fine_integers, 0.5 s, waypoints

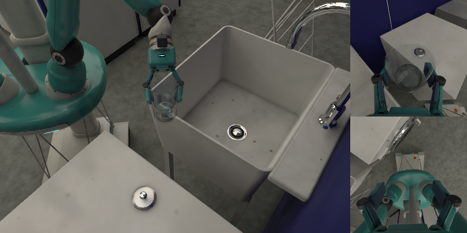R 371 16 644, 0 0 -100, 0 -100 0, 96. L 368 513 481, 87 -5 -49, -5 -100 2, 67. Camera 811 516 980, -61 3 -79, 10 99 -4
37108,1552,64390,-31411,-3,20,9599,36797,51332,48089,26719,-457,15662,6746

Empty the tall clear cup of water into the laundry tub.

37113,1568,64405,-31415,-4,7,9600,32104,62697,45088,26175,5307,16107,5786
